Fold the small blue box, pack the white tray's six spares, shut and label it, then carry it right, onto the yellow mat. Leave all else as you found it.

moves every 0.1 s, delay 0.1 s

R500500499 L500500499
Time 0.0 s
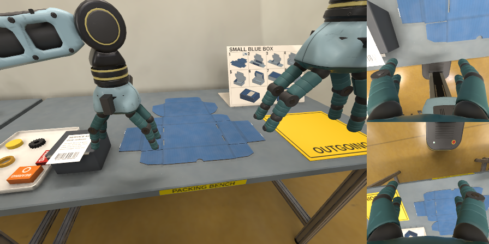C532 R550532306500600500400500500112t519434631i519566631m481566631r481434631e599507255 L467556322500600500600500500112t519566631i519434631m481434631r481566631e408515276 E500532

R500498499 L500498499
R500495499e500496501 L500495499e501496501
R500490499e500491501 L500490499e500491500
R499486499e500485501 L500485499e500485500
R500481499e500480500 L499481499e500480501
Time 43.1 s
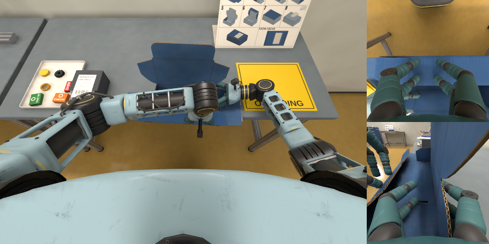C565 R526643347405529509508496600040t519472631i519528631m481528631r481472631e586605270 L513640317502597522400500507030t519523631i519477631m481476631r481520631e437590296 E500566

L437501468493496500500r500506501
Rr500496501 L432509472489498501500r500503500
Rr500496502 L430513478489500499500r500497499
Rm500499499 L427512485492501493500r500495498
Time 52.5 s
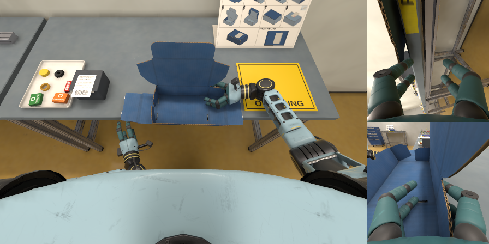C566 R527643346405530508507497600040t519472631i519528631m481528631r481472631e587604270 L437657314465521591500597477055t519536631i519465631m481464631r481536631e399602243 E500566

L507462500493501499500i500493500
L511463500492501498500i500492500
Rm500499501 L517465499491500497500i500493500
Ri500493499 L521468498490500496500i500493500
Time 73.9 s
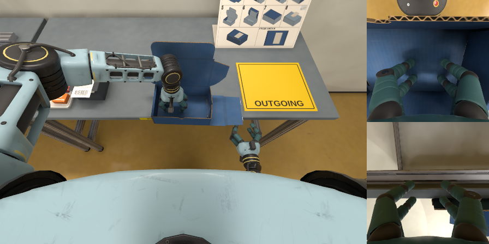C566 R565657314502523597400499502049t519467631i519533631m481533631r481467631e611592237 L489646335500600500400500504045t519531631i519469631m481470631r481528631e424563307 E500566

R495461502471485507500
R493465502470486508500 Lt501500500r500502500
R490469502469488508500 Lr500503500
R487472501469490509500
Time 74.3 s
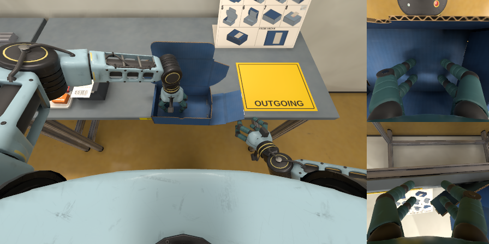C566 R564646315485553583401490488049t519467631i519533631m481533631r481467631e624570242 L489646335500600500400500504045t519531631i519470631m481470631r481529631e424563307 E500566

R484474500469491509500 Lt500499501
R480474500469492510500 Lr500503501
R477474501470493511500m500501500
R472472502471494511500 Lt500499500i500498500
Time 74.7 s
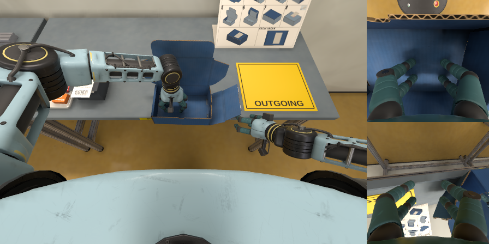C566 R559638314472577558404476486049t519467631i519533631m481532631r481467631e627554246 L489646335500600500400500504045t519531631i519469631m481470631r481530631e424563307 E500566

R467472502472495511500
R463473501473495512500 Lt500498500
R461475501476495512500
R460479501480495512500 Li500499500
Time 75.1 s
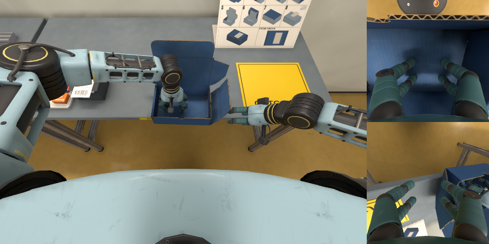C566 R549630314460586530409460492049t519467631i519533631m481533631r481467631e626557249 L489646335500600500400500503045t519531631i519469631m481470631r481530631e424563307 E500566

R459483501483496512500
R458491499488497511500
R458500498493498509500m500502500
R459509497495499505500
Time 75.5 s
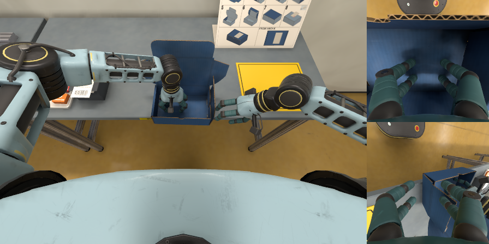C566 R535625313447584512415447496049t519467631i519533631m481532631r481467631e622571255 L489646335500600500400500504045t519531631i519469631m481470631r481530631e424563306 E500566

R462515497494500501500m500503500
R469517497492500491500
R477517498491501481500m500505501 Lt500497500i500500501
R486515501496501477500m500505501
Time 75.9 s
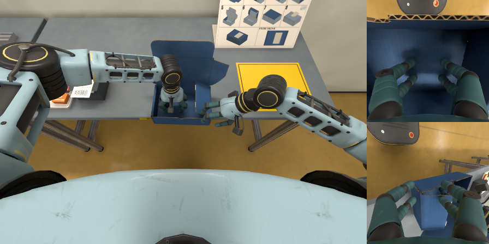C566 R524629312449586506414449500049t519467631i519533631m481532630r481467631e614583262 L489646335500600500400500504045t519531631i519469631m481470631r481530631e424563307 E500566

R492513505503502477500m500502501
R496512509508502480500t500505499i500492499m500491499r500508499
R498513511509502483500t500513497i500481496m500479496r500519496
R499514512508500486500t500522494i500467489m500464488r500533489
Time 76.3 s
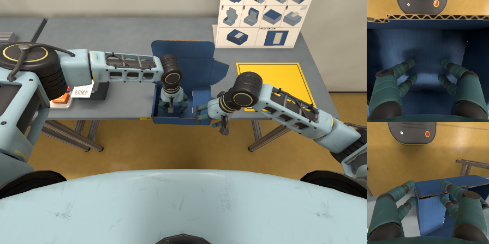C566 R522634314471595508404471501043t519470631i519529631m481532631r481470630e605590271 L489646335500600500400500503045t519530631i519469631m481470631r481530631e424563307 E500566

R499515511508499487500t500523492i500466484m500462483r500538484
R500517508506496487500t500495503i500510504m500506503r500500502 Lt500497500i500501500
R500520507505493487500t500487506i500521509m500515506r500498503
R499523505502492487500m500519507r500497504 Lt501496500m500500499
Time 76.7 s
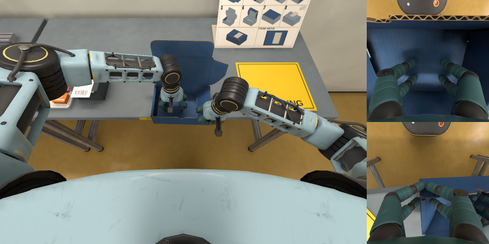C565 R523638317486598516401487498010t519483628i519509626m481514627r481476630e599592276 L489646335500600500400500503045t519531631i519470631m481471631r481530631e424563307 E500566

R499522502501492488500t500502501i500500502m500508503r500498501 Lr500502500
R499515500501495491500t499500500i500497501m500501500
R499509500i500496500
R499504500500499498500t500499500i500495500r500501499 Li500502501m500499501
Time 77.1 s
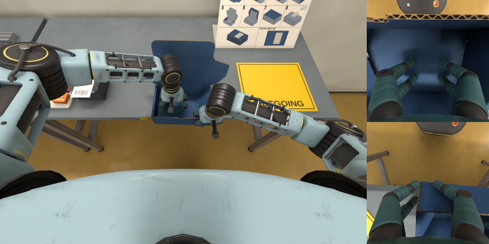C566 R523644317497598518401499490025t518477631i519518631m481527632r481472632e595593278 L489646335500600500400500504045t519530631i519468631m481471630r481529631e424563307 E500566

Ri500495500m500499500 Li500503501r500503501
hold
Ri500495500r500501500 Lt500497501
Ri500494500 Lr500503501
Ri500494500 Li500504500
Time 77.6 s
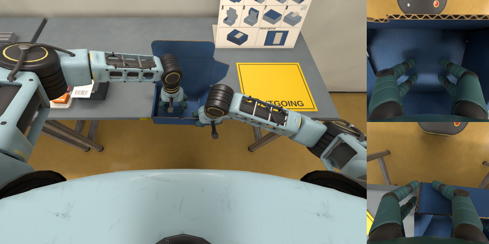C566 R523645317498598518401500489022t519476631i519515632m481527631r481471631e594594279 L489646335500600500400500504045t519530631i519469631m481470631r481530631e424563306 E500566

Ri500493499r500501500
Ri500492499 Lt500498500
Ri500492499
Rt500506498i500490496m500491498r500509498
Rt500519493i500474484m500471489r500529490 Li500505500
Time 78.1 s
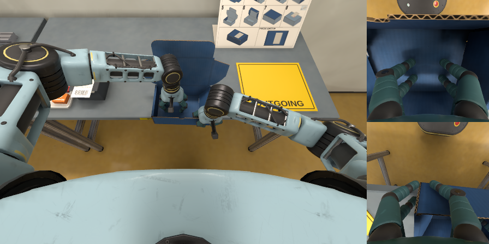C566 R523645317498598517401500489018t519476631i519510633m481527631r481471631e594594279 L489646335500600500400500503045t519530631i519469631m481470631r481530631e425563307 E500566

Rt500530486i500461469m500456476r500545477
Rt500530484i500464468m500458473r500547471 Lr500502500
Rt499524486i500472473m500466476r500543472 Lm500498500
Rm500471479r500542473 Lt500496499
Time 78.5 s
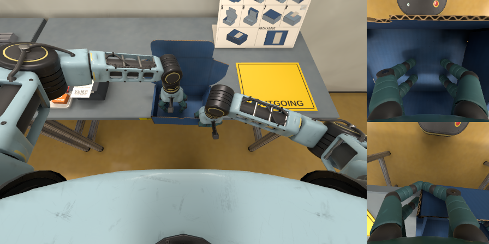C566 R523645317499599517401500490000t519486628i519496625m481509627r481479630e594594278 L489646335500600500400500503045t519531631i519470631m481471631r481532631e424563307 E500566

Rm500483487 Lm500497500
Rt500523487i500473474 Lr500499500
hold
hold
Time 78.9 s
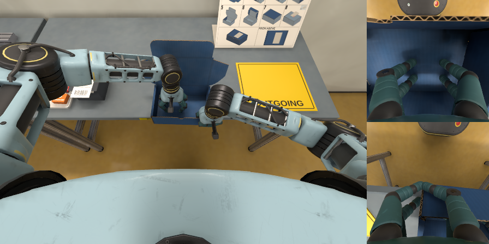C566 R524645317499599517400501490000t519487628i519496625m481500622r481481629e594594278 L489646335500600500400500503042t519529631i519471631m481470631r481532631e423563306 E500566

R496501501
R497504501 Lr500497501
R498507501 Lt500499501m500499501
R499509501i500473475 Lt500500501i500502501m500500501
R499512501 Li500503500m500501500r500497500
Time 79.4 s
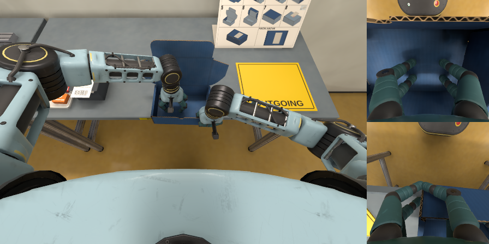C565 R524646317499598517400501490000t519487628i519495624m481500622r481481629e594594278 L489646335500600500400500503042t519528631i519470631m481469631r481532631e423563307 E500566

R500513501r500539475 Lt500501500i500503500r500497500
R500513501 Lt500502500m500502499
Lr500496500
Lt500503501m500501500
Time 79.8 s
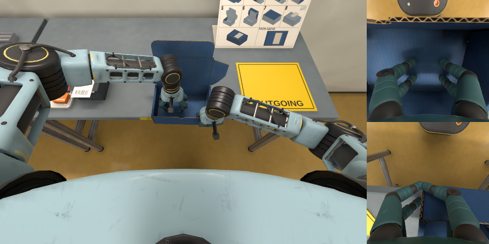C565 R525646318499598519400501490000t519487628i519495624m481501622r481482629e595594278 L489646335500600501400500503042t519528631i519470631m481469631r481531631e424563307 E500566

hold
Lt500504501
hold
Lt500505501
Lr500496500
R499508501 Lt500506501
R499500501 Lr500495500
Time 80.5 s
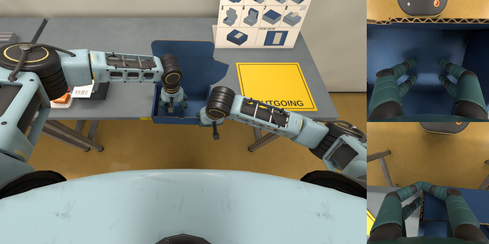C565 R525646318499598519400501490000t519487628i519495624m481501622r481482628e595594278 L489646335500600501400500503042t518528631i519470631m481470631r481531631e424563307 E500566

R498496501t500512494i500485489m500490494r500521490 Lt500506501
Rt500499500i500500499m500499500r500499500 Lt500507501
Rt500498500i500502500m500501500r500498500
Rt500497500i500504500m500503500r500496500 Lm500499500r500494500
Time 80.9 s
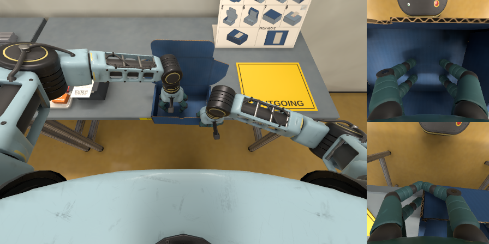C566 R525646317499598518401501490000t519485628i519496625m481502623r481481629e595593278 L489646335500600500400500503043t518529631i519470631m481471631r481531631e424563307 E500566

Ri500504500m500503500r500497500
hold
Ri500503501 Lr500493500
Ri500503501m500501500r500503500
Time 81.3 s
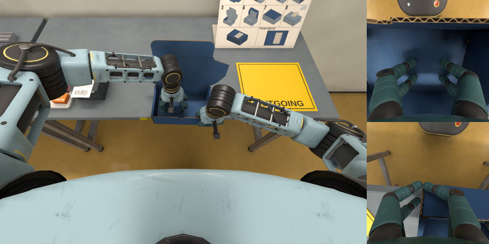C566 R524645317498598517401500489001t519482628i519499624m481506623r481478629e595593278 L489646335500600500400500503044t518531631i519470631m481470631r481531631e424563307 E500566

Ri500503501r500505500 Lt501505501
Ri500504501
Lr500492500
Rr500503499
Rr500504499 Li500502501
Ri500503502 Lt500503500
hold
Rr500505498
Lt500501500i500502500r500493499
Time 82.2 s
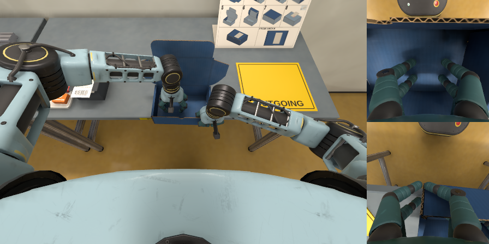C566 R524645317498598517401500489003t519482628i519502625m481506623r481480629e595593278 L489646335500600500400500503047t519533631i519470631m481470631r481530631e424563307 E500566

Ri500502501 Lt500496499i500507498m500506499r500491498
Rr500505498 Lt500490498i500515496m500515497r500485496
Ri500501501r500506498 Lt500484497i500524494m500522494r500477494
Li500520495m500517495r500483495
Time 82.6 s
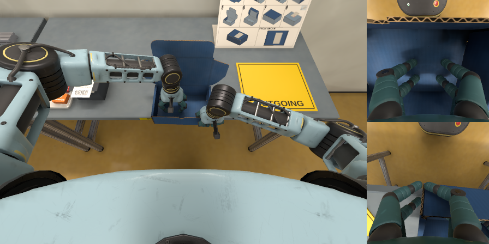C566 R525645317498598517401500489003t519482628i519501625m481506623r481480629e595593278 L489647335500600500400500503038t519531630i519477629m481478629r481521629e424563306 E500566

Rr500507498 Lt500489499i500505499m500504499r500497499
Lt500504503i500482505m500482505r500519505
Lt499507503
Rr500508498 Lt499507503i500485503
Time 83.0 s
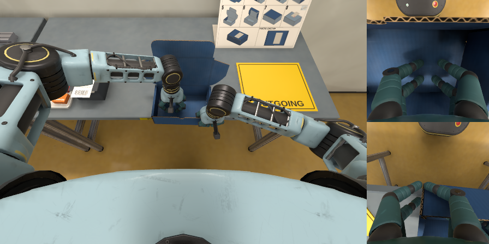C566 R525645317498598517401500489003t519482628i519501625m481506623r481480629e596593278 L489647334499600500400499503029t519526630i519482629m481482629r481520629e425563306 E500566

Rr500508497 Lt500506502i500489502m500488502r500509501
Ri500501501 Li500490502m500489502r500508501
Rr500508497 Lt500506501i500491501m500489501r500507500
Li500491501m500490501r500506501
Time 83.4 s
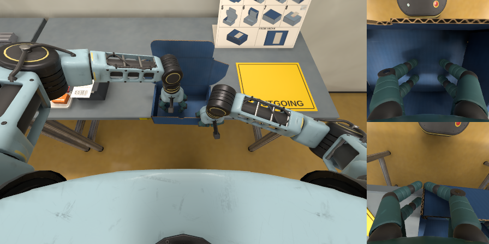C566 R525645317498598517401500489003t519482628i519501625m481506623r481481629e595593278 L489646334500600500400500503039t519528631i519474631m481473631r481529631e424563307 E500566

Li500491501m500490501
Lt500507502i500492501r500503501
Ri500500501r500508497
hold
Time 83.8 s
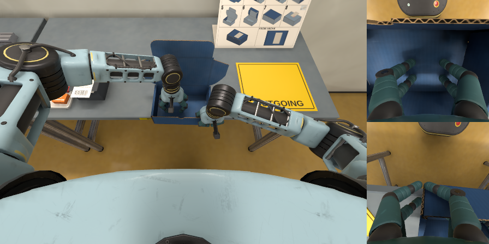C566 R524645317498598517401500489003t519482628i519502625m481506623r481481629e595593278 L489646335500600500400500503044t519529631i519469631m481467631r481531631e424563307 E500566

Rr500509497 Lm500497501r500502501
hold
Ri500500499 Lt500507501i500497501m500498501r500501501
Li500499501m500499501r500501500
Lr500501500
Li500500501m500500501r500499500
Rr500509497 Li500501500
Ri500499500 Lt500507500m500501500
Li500502500r500498500
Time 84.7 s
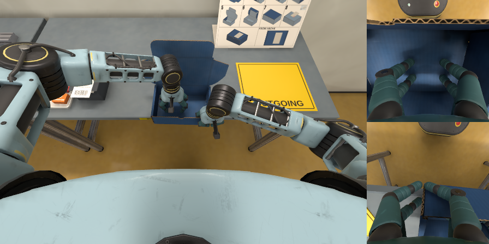C566 R524645317498598517401500489003t519482628i519502625m481506623r481481628e595593278 L489646335500600500400500503047t519530631i519467632m481467632r481532631e424563307 E500566

hold
Li500503500m500502500r500497500
Ri500499500r500509497 Li500504500
Lt499502501m500503500
Li500505500r500496500
Ri500498500 Lt500501501m500504500
Li500506500r500495500
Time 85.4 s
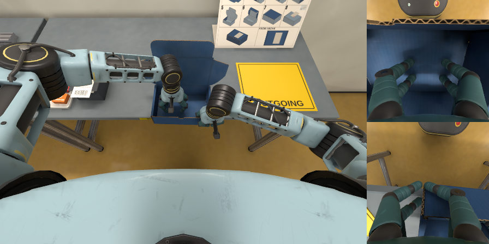C566 R524645317498598517401500489003t519482628i519501625m481506623r481481628e595593278 L489646335500600500400500503050t518533631i519467631m481467631r481532631e424563307 E500566

Ri500498499 Lt500500501i500507499m500505499
Lm500506499
R495500501 Lt500499500i500507499
R494499501t500499503i500506506m500509508r500498502
Rr500496502
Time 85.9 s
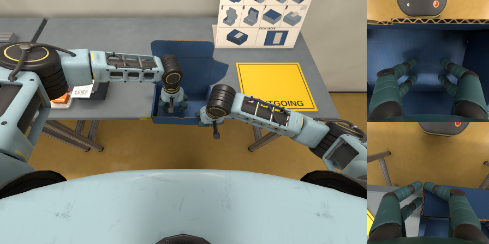C566 R524645317498598517401500490002t519482628i519501625m481506623r481481629e595593278 L489646335499600500400499503044t519532631i519472631m481470631r481530631e424563307 E500566

Rt500500502m500507506r500497502 Lt500499501i500502500m500503500
Rt499504501i500502503m500500502r500499501
Rm500497501 Lt500498500i500501500
Rt500499500m500496501 Lm500502500
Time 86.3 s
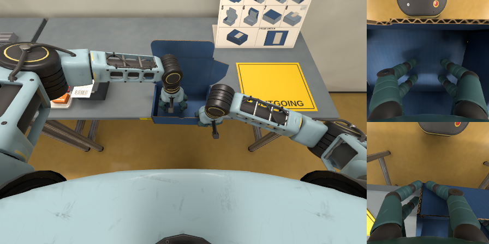C565 R524645317498598517401500489005t519482632i519503630m481514631r481475631e595594279 L489646335499600500400499503043t519531631i519472631m481471631r481529631e424563307 E500566

Rm500495500
Ri500501501m500495500 Li500500501
Rm500494500r500501500 Li500499501m500501501r500498500
Rt500502500m500499500r500502500 Lt500498501
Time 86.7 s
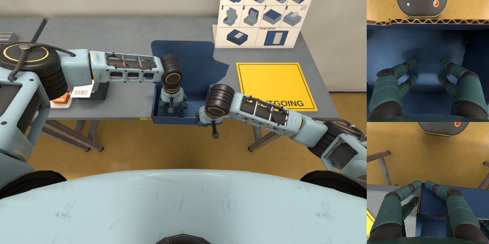C565 R524645317498598517401500489006t519481631i519502630m481508631r481475632e595594279 L489646335500600500400500503043t519531631i519472631m481471631r481529631e424563307 E500566

Rt500514495i500484491m500483490r500521493
Rt500526487i500469477m500468476r500539480 Li500499501r500499500
Rt500531481i500462464m500463465r500548468 Li500498500
R497500502t499527483i500467467m500468470r500545469 Lt500497500r500501500
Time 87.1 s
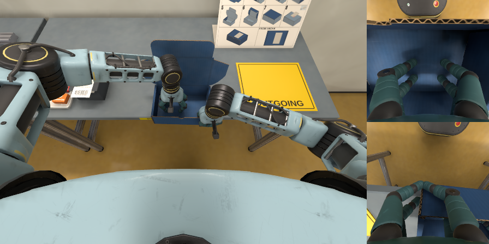C565 R524645317498599517401500489000t519487629i519497627m481499627r481479630e594594278 L489646335500600500400500503043t519531631i519472631m481471631r481528631e424563307 E500566

Rr500544470 Lr500502500
Rm500469471 Li500497500m500500501
L498509499m500499500
Li500498501
Lt499497500
hold
Lt499497500
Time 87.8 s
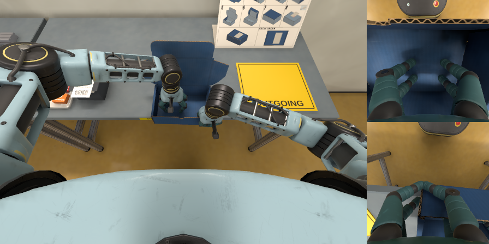C565 R524645317499599517401501490000t519487629i519496627m481498626r481479630e594594279 L489646335500600500400500503045t519531631i519470631m481471631r481529631e424563307 E500566

hold
Ri500468469 Lr500501500
Rt499519490i500478481m500479483r500536480
Rt499504499i500503498m500503499r500517495
Rt499492502i500523504m500521504r500501500 Lt500496501m500499501r500502501
Rt500491502i500524504m500524504r500498500
Rt500490502i500522504m500522504r500498501 Lt500496500
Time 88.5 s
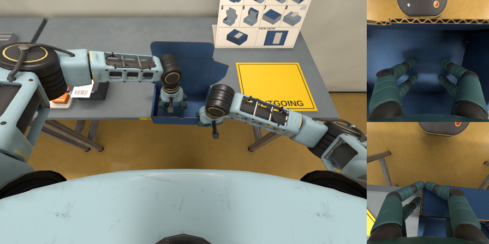C565 R524645317499598517401500490007t519484630i519507628m481509629r481478631e594594278 L489646335500600500400500503044t518530631i519470631m481471631r481530631e424563307 E500566

Rt500494502i500516502m500510502
Rt500498500i500511501m500502500r500502500
R499498500t500501500m500499500r500504500
R499485499i500501500r500505499 Lm500499500
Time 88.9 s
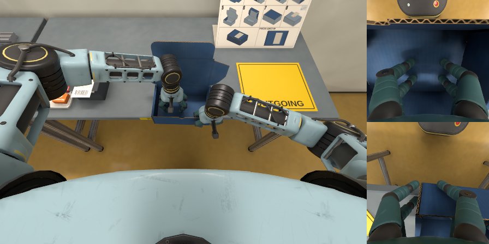C566 R524645317498598517401500489033t519477631i519526631m481523631r481474632e595594279 L489646335500600500400500503044t518530631i519469631m481470631r481530631e424563307 E500566

R499471499i500496500 L499507499
R499460498i500495500r500506499 L499499499i500501500
R498456498t500506500i500495500m500495500r500504499 L499489499t500493500i500505500m500505500r500496500
R498458499498501500500i500494500r500502499 L499479499t500494500r500495500
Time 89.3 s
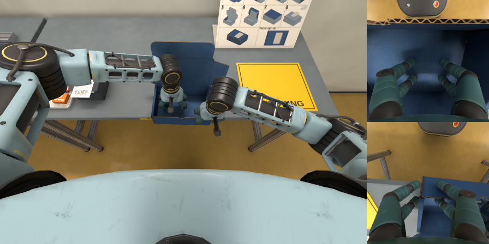C566 R523636316498598517401500489029t519478631i519524631m481522631r481476632e595592279 L489646334500600500400500503042t518528631i519470631m481470631r481530631e424563306 E500566

R499462502497502500500t500506500i500494500m500495500 L498471498t500494500i500506500m500505500
R504474514493505499500t500506500i500494500m500495500e494487517 L496469496t500495500i500506500m500505500r500494500
R509488526490508499500t500506500i500494500m500495500e495482520 L495470496t500495500i500506500m500505500r500495500
R511501532488509499500t500506500i500494500m500495500e494484518 L493471496t500495500i500506500m500505500r500495500
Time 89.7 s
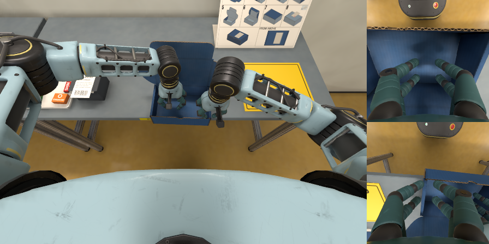C566 R524625319499599513400500493015t519487631i519517631m481516631r481477631e594589284 L488637333500600500400500503027t518520631i519476631m481476631r481524631e421559306 E500566

R510509528488509500500t500506500i500494500m500495500 L490473496t500495500i500506500m500505500r500495500
R506508518492506500500t500506500i500494500m500495500 L486475494t500495500i500506500m500505500r500495500
Rt500505500i500494500m500495500 L482479492t500495500i500506500m500505500r500495500
Ri500494500m500495500 L477485492t500495500i500506500m500505500r500495500
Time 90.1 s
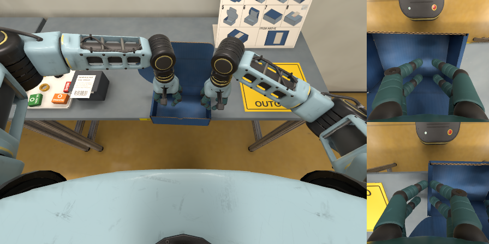C566 R527627327500600500400500502000t519494631i519510631m481510631r481477631e592585288 L485628332501600500400501503014t518514631i519483631m481482631r481518631e416554304 E500566

R500500499i500495500m500495500 L473491493t500495500i500506500m500505500r500495500e477491490
Rt500509496i500487494m500489495r500513497 L471495494t500495500i500506500m500505500r500495500
Rt500505498i500494497m500496498r500507499 L471498495t500495500i500506500m500505500r500495500
R500500499i500494497 L475503496t500496500i500506500m500505500r500495500
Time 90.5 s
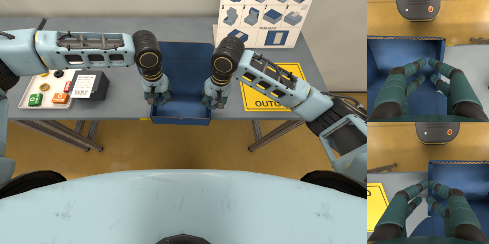C566 R527627327500600500400500502000t519496632i519507632m481502629r481482630e592585288 L476625330501600501400501503001t518508631i519490631m481488631r481512631e409551301 E500566

R500501499 L480508497m500505500r500495500
R500505499t500503498i500494497 L487512498m500505500r500494500
R500510499 L494514498t500496499i500505498m500503499r500497499
R500513499 L498515499t500495498i500508497m500505498r500495498
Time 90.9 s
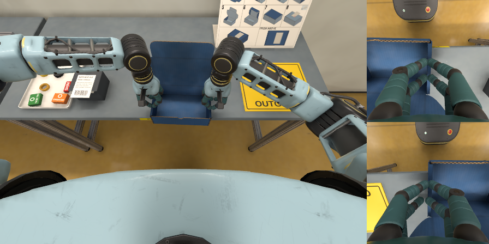C566 R527628327500600500400500502000t519495631i519508631m481502629r481484630e592585288 L470627329501600500400501503000t518506632i519493632m481493631r481507632e403551298 E500566

R501513499 L500514499m500504498r500496498
R501510499t500505498i500495498
Rt500505498i500496499 Lt500492497i500512495m500508497r500493497
Rt500503498i500497499 L500507500m500507497
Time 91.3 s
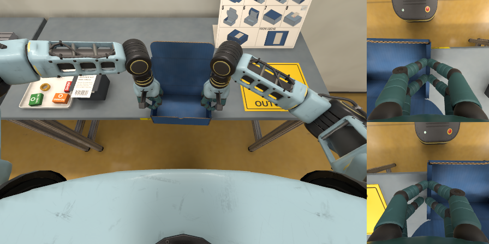C566 R527630328499600500400499502000t519495631i519506630m481501628r481484630e592586289 L470630330500600500400500503000t518505631i519493632m481494631r481506631e404553299 E500566

Rt500502498
Lr500494497
hold
Rt500501499i500499500m500503501 Lt500496499i500506498m500504499r500497499
R502506499t500494500i500507501m500509502r500499500 L501506500t500501500i500501500m500501500r500499500
R501505499500501499500t500487501i500514502m500516504r500497501 L501505500t500502500i500498500m500498500r500502500
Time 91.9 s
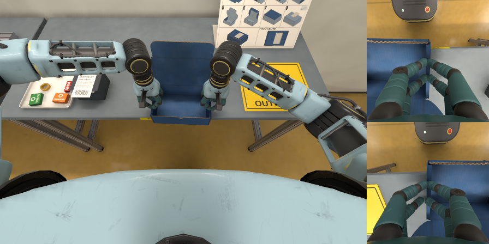C565 R527630329499600500400499502000t519493630i519506629m481501628r481484630e592586289 L470630330500600500400500503000t518505631i519493632m481494631r481505630e404553299 E500566

R499504499t500486501i500516502m500517504 L501504500t500505500i500496500m500496500r500504500
R498502499t500491500i500515503m500519504 L501502500t500512500i500490499m500489500r500511500
R497501499t500497500i500510502m500521505 Lt500517500i500489499m500487500r500517500
R496499499i500502501m500523506 L500500501t500517501i500492499m500492500r500518501
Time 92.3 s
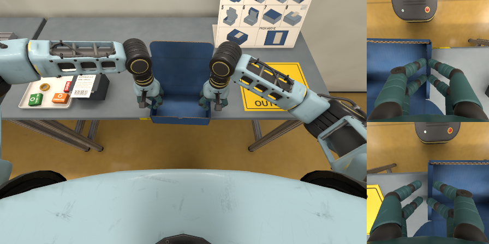C566 R526630328500600501400500503023t519480631i519519630m481505626r481482631e591586288 L470630330500600500400500503004t518508630i519488632m481489631r481508630e403553299 E500566

R496499498499501500500i500499500m500523506 L500497500500501500500t500506500r500508500
R498502498t500501500i500498500m500503501 L500501499t500499500i500499499r500500501
R499512498m500495500 L500511498t500496500r500497500
R500518498500500500500m500493499 L500518499r500497500
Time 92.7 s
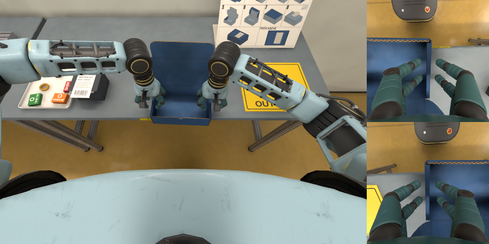C566 R526630327500600500400500504026t519479631i519521631m481527632r481481631e591586288 L470630329500600500400500504025t518522631i519481631m481481631r481522631e404553298 E500566

R500519499t500501500i500498500m500495499 L500519499
R500513499 L500514499r500499500
R500507499i500499500
Rm500499500
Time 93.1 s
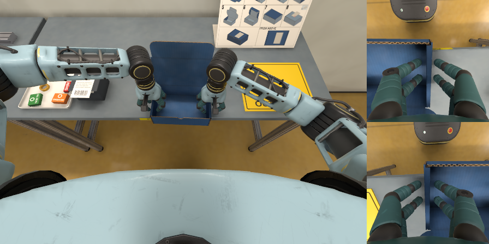C566 R526636327500600499400500504023t519481631i519519631m481520631r481481631e590588287 L470636329500600499400500504022t518519631i519481631m481481631r481520631e405556298 E500566

hold
Rt500505500i500495500m500496500r500504500 Lt500496500i500504500m500505500r500495500
Rm500496500
Rt500505500i500495500m500495500r500505500 Lt500495500i500504500m500505500
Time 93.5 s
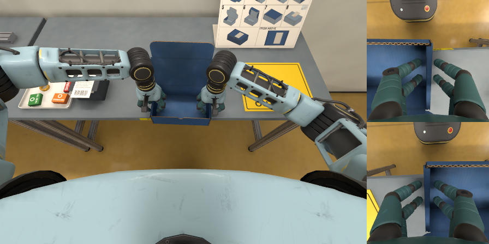C566 R526637327500600500400500504020t519482631i519518631m481518631r481482631e590588287 L470637330500600500400500504020t518518631i519481631m481482631r481518631e405556298 E500566

Rt500505500i500495500m500496500r500504500 Lt500495500i500504500m500505500r500495500
Rt500505500i500495500m500496500r500504500 Lt500496500i500504500m500505500
Rt500503500i500495500m500496500r500504500 Lt501500500i500504500m500505500r500495500
Rt500500499i500495500m500496500r500502500 Lt500501500i500504500m500505500r500501500
